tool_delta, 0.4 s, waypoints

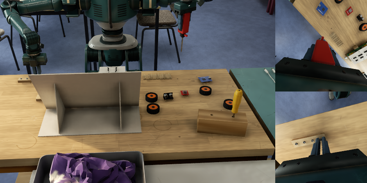R -516 814 1433, 0 100 0, 100 0 6, 8. L 232 580 1540, 0 100 0, -79 0 -61, 42. Base. Camera 844, 0 54 84, 100 0 0

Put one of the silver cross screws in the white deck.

R500500487500500500498 L500500499500500500490 B500500500
